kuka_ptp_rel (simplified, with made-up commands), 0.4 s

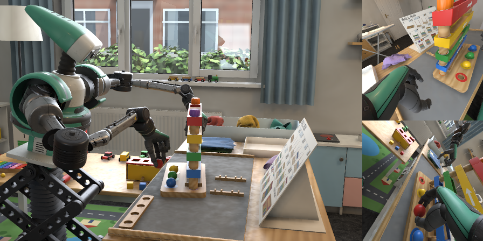R joints 72 49 -70 127 64 -61 -7, 421 -28 100, 23 -4 -97, 20 98 1, 31, tips 14 21 124, 24 67 125, 6 66 125, -10 42 59, -21 40 53. L joints 99 81 -94 95 123 -54 -18, 509 319 132, -19 -35 -92, -89 46 0, 32, tips 14 -14 124, 15 -80 125, 6 -44 74, -10 -40 66, -21 -39 59. Torso joints 188. Base. Camera 731 -1541 549, -14 97 -19, 99 15 1

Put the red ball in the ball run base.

R: PTP_REL {A1 2.82, A2 -14.83, A3 -3.59, A4 -8.90, A5 -4.28, A6 -2.44, A7 1.28}
R: GRIP(15.1)
R: SET_thumb({thumb_x -0.6, thumb_y 2.7, thumb_z -1.6})
R: SET_middle({middle_x 0.0, middle_y -2.2, middle_z -1.0})
R: SET_ring({ring_x 0.2, ring_y 1.1, ring_z -2.0})
R: SET_little({little_x -0.4, little_y 0.5, little_z -1.0})
L: PTP_REL {A1 -0.17, A2 -0.16, A3 -0.11, A4 -0.18, A5 0.07, A6 0.13, A7 -0.15}
L: GRIP(32.6)
SET_torso({t1 1.0})
